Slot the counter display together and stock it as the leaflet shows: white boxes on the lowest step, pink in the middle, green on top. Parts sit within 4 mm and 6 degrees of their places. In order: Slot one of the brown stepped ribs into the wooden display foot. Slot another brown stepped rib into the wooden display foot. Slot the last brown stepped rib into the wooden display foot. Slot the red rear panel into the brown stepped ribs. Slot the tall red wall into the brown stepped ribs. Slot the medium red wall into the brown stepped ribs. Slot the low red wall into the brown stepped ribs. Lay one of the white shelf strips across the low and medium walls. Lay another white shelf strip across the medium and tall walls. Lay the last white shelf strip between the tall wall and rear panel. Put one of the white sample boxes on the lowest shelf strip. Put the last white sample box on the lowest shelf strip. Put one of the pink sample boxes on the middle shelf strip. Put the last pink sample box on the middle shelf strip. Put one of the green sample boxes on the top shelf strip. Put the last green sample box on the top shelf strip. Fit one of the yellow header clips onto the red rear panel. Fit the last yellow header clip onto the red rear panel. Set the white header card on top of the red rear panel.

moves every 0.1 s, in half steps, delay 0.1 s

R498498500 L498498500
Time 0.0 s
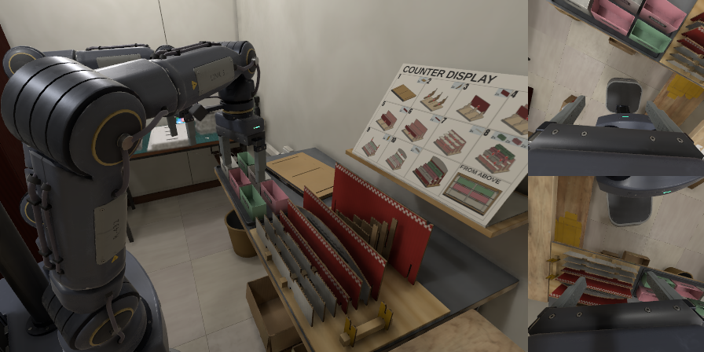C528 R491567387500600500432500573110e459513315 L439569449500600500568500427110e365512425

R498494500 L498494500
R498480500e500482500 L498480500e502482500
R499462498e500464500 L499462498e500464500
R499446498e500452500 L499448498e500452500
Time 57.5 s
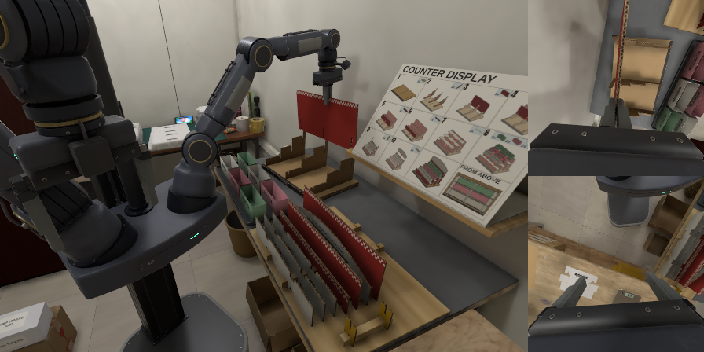C528 R452551322500600500566500575110e377498346 L567566524509599506415511449003e497511477

hold
L498498500
hold
L498500500
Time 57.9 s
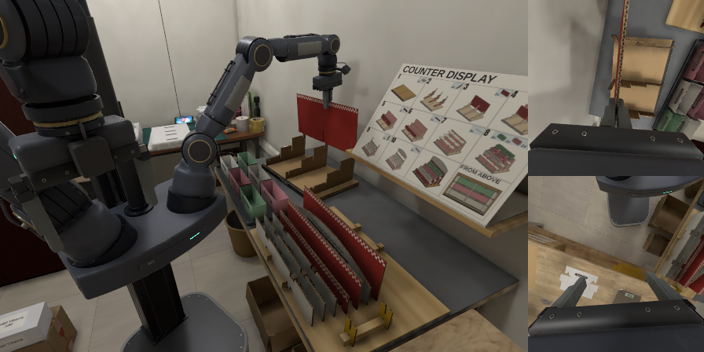C528 R452551322500600500566500575110e377498346 L567567524509599506415511449003e497511477

L501508502
L505516503500500502500
L505516505497500503500
L505512505497500503500
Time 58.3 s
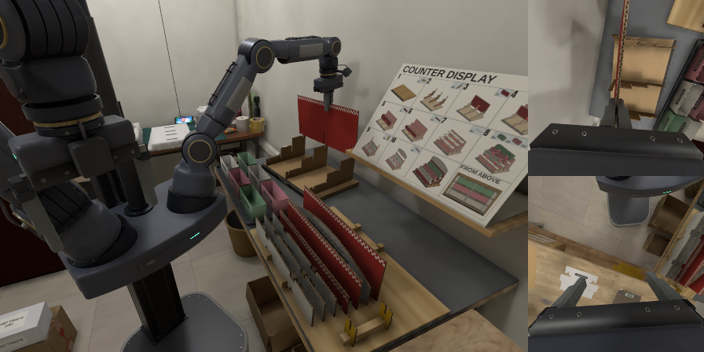C528 R452551322500600500566500575110e377498346 L569570524508600505415509449003e499513477

L505510505497500503500
L505510505497500503500
L505512505499500504500
L503514503499500504500
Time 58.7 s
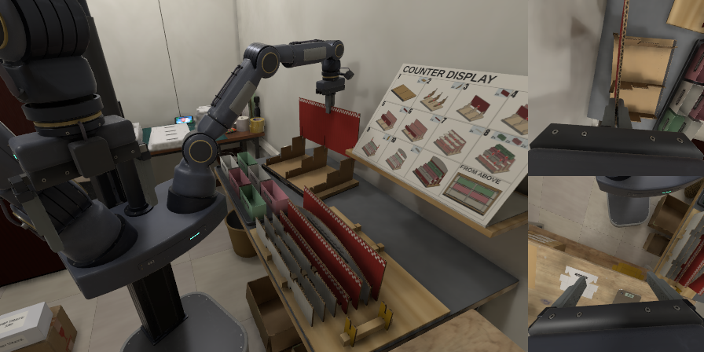C528 R452551322500600500566500575110e377498346 L571573525505600504414506449003e503517479

L503520503497500505500
L505526505494500507500
L505532505
L503532505
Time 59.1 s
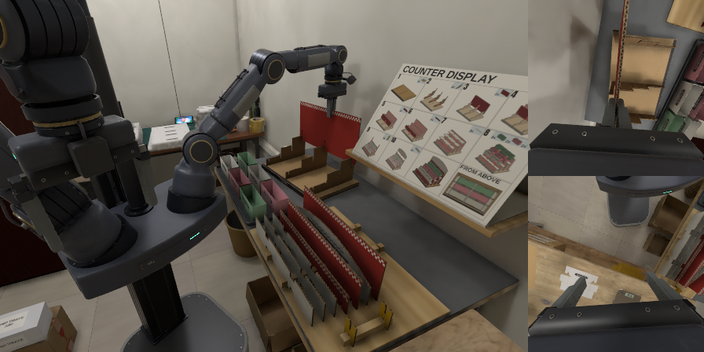C528 R452551322500600500566500575110e377498346 L572579526501600501414501448003e507522481

L498528501500500500500
L496524499
L496526499
L496532499
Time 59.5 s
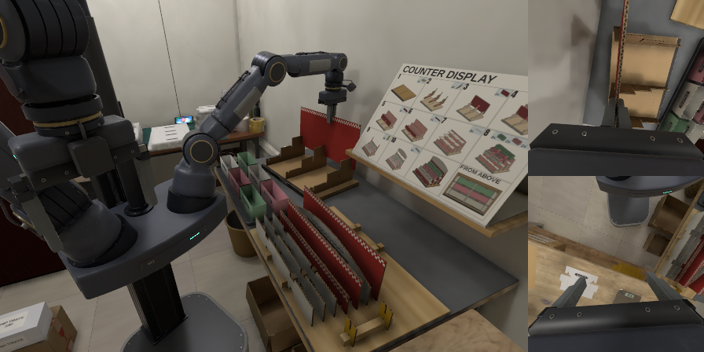C528 R452551322500600500566500575110e377498346 L572585526501600501414501448003e508522481

L496540499
L496544499
L498538500
L498530500
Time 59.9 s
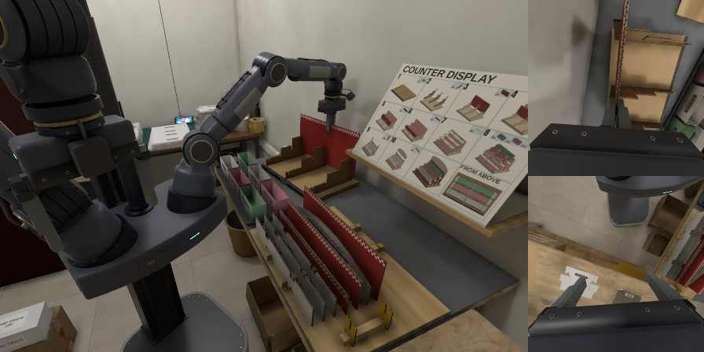C528 R452551322500600500566500575110e377498346 L572594526501600501414501448003e509523481

L498522500
L498514500
L498506500
hold
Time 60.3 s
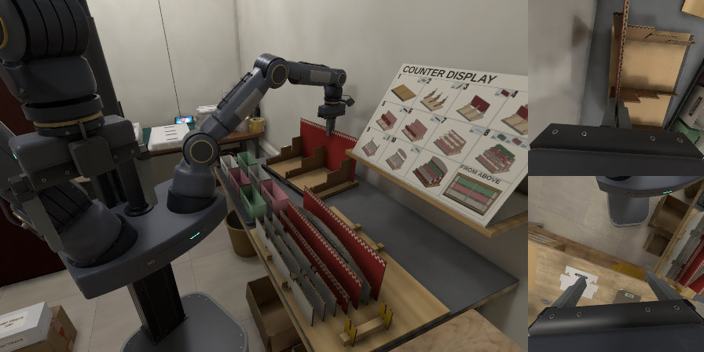C528 R452551322500600500566500575110e377498346 L572597526500600501414501448003e509524481

hold
L496498499500500500515
L496498499500500500512
hold
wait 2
